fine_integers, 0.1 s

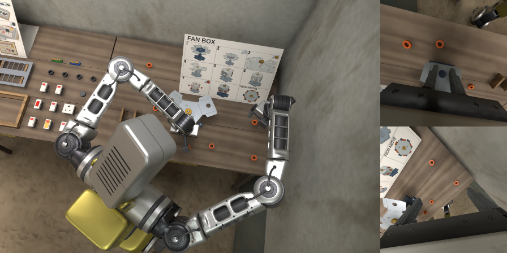R 560 -233 241, 0 0 -100, -9 -100 0, 110. L 380 9 107, 12 6 -99, -47 88 0, 28. Base. Camera 54 -214 1353, 28 17 -95, 61 -79 4
56022,-23271,24145,-31374,1343,-7,11000,38017,861,10745,-7290,29235,468,2786,0,0,0

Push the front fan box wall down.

56118,-23234,24116,-31380,1344,16,11000,39896,1924,9644,-7394,29163,469,2788,9,13,3
